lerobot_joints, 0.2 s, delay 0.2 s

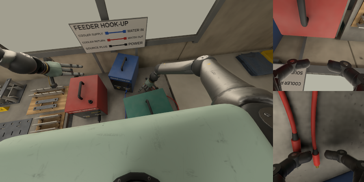R joints 65 28 -116 66 -37 -2 1, 553 -186 13, 10 17 -98, -64 77 7, 21, tips 0 -20 129, 23 102 129, 0 18 131, -23 102 129. L joints 93 78 -92 124 -69 -19 42, 533 373 388, 49 0 -87, 0 100 0, 30, tips 0 25 129, 23 -103 129, 0 -23 130, -23 -102 129. Torso joints 941. Base. Camera 117 -8 846, 44 -7 -90, -15 -99 0
{"right_j1.pos": 65.4, "right_j2.pos": 27.7, "right_j3.pos": -115.5, "right_j4.pos": 66.0, "right_j5.pos": -36.7, "right_j6.pos": -2.5, "right_j7.pos": 0.9, "right_grip.pos": 17, "right_thumb_x.pos": 0.0, "right_thumb_y.pos": -20.4, "right_thumb_z.pos": 128.8, "right_index_x.pos": 23.0, "right_index_y.pos": 102.4, "right_index_z.pos": 129.1, "right_middle_x.pos": 0.0, "right_middle_y.pos": 18.2, "right_middle_z.pos": 130.7, "right_ring_x.pos": -23.0, "right_ring_y.pos": 102.4, "right_ring_z.pos": 129.2, "left_j1.pos": 93.3, "left_j2.pos": 78.2, "left_j3.pos": -91.9, "left_j4.pos": 123.5, "left_j5.pos": -68.8, "left_j6.pos": -19.4, "left_j7.pos": 41.7, "left_grip.pos": 24, "left_thumb_x.pos": 0.0, "left_thumb_y.pos": 24.8, "left_thumb_z.pos": 128.8, "left_index_x.pos": 23.0, "left_index_y.pos": -103.0, "left_index_z.pos": 128.8, "left_middle_x.pos": 0.0, "left_middle_y.pos": -22.9, "left_middle_z.pos": 130.5, "left_ring_x.pos": -23.0, "left_ring_y.pos": -102.3, "left_ring_z.pos": 129.3, "t1.pos": 940.7, "forward.pos": 0.0, "left.pos": 0.0, "turn_left.pos": 0.0}

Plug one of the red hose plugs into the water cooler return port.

{"right_j1.pos": 63.7, "right_j2.pos": 26.3, "right_j3.pos": -115.3, "right_j4.pos": 64.8, "right_j5.pos": -35.8, "right_j6.pos": -3.1, "right_j7.pos": 1.1, "right_grip.pos": 17, "right_thumb_x.pos": 0.0, "right_thumb_y.pos": -20.3, "right_thumb_z.pos": 129.0, "right_index_x.pos": 23.0, "right_index_y.pos": 103.3, "right_index_z.pos": 129.3, "right_middle_x.pos": 0.0, "right_middle_y.pos": 18.5, "right_middle_z.pos": 130.8, "right_ring_x.pos": -23.0, "right_ring_y.pos": 102.5, "right_ring_z.pos": 129.4, "left_j1.pos": 93.2, "left_j2.pos": 77.8, "left_j3.pos": -92.0, "left_j4.pos": 123.0, "left_j5.pos": -68.7, "left_j6.pos": -19.3, "left_j7.pos": 41.6, "left_grip.pos": 24, "left_thumb_x.pos": 0.0, "left_thumb_y.pos": 24.9, "left_thumb_z.pos": 128.7, "left_index_x.pos": 23.0, "left_index_y.pos": -102.9, "left_index_z.pos": 128.9, "left_middle_x.pos": 0.0, "left_middle_y.pos": -22.8, "left_middle_z.pos": 130.6, "left_ring_x.pos": -23.0, "left_ring_y.pos": -102.3, "left_ring_z.pos": 129.4, "t1.pos": 940.4, "forward.pos": -0.2, "left.pos": 0.1, "turn_left.pos": 0.0}
